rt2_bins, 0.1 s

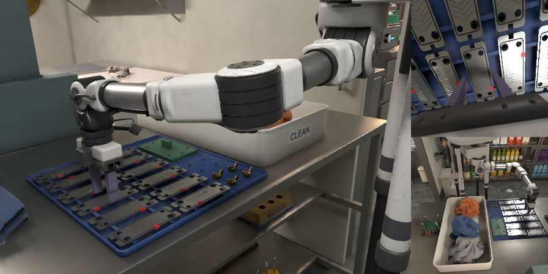R 706 273 33, 0 0 -100, -93 36 0, 56. Base. Camera 205 821 403, 39 -86 -33, -91 -40 -3

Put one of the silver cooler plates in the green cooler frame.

0 128 128 127 128 128 128 126 128 128 128
